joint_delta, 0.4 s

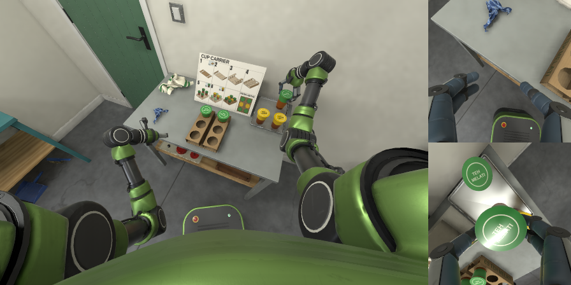R joints 28 45 75 31 -92 137, 689 -475 966, 1 0 -100, -91 -41 -1, 56, tips 0 -36 145, 12 39 147, -12 36 146. L joints 16 2 126 47 -103 87, 527 251 901, 50 3 -87, 5 -100 0, 69, tips 0 44 144, 12 -43 145, -12 -42 145. Torso joints 547. Base. Head -6 60. Camera 101 -9 1536, 50 -5 -87, -10 -99 0

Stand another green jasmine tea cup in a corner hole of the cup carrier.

R408436649504421542486t500516497i500484498m500487498 L500500500500500500501t500500500i500500500m500500500 B500500500 E499500
